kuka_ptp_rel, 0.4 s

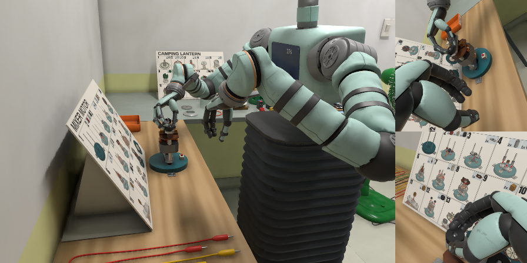R joints 49 24 -38 105 63 -74 83, 491 63 148, -17 63 -76, 97 25 0, 13, tips 8 27 103, 21 49 104, 6 56 105. L joints 24 60 2 125 119 -102 14, 400 256 188, 0 0 -100, -47 88 0, 20, tips 13 -23 104, 21 -56 106, 6 -56 106. Torso joints 230. Base. Camera 594 889 452, -21 -91 -36, -98 21 4

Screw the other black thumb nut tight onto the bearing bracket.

R: PTP_REL {A1 -5.18, A2 -11.10, A3 -2.07, A4 6.70, A5 -25.42, A6 -24.25, A7 36.14}
R: GRIP(0.0)
R: SET_thumb({thumb_x 3.0, thumb_y 0.7, thumb_z 0.3})
R: SET_middle({middle_x -0.2, middle_y -2.0, middle_z -1.5})
L: PTP_REL {A1 0.26, A2 0.03, A3 -0.17, A4 -0.10, A5 0.02, A6 -0.03, A7 0.11}
L: GRIP(19.8)
